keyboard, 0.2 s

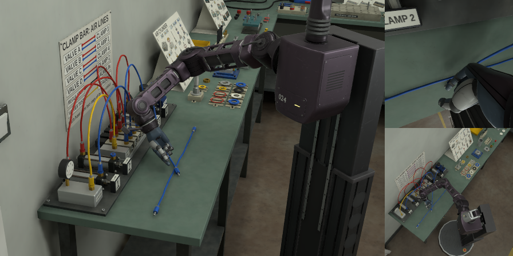R -56 868 1491, 54 41 -73, 15 81 57, 10, tips 12 23 105, 12 55 105, 6 36 62, -8 34 56, -18 33 50. Base. Camera 924, 1 45 89, 100 -3 0

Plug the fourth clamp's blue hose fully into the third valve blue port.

> d1 f1 s1 i6 e7 l6
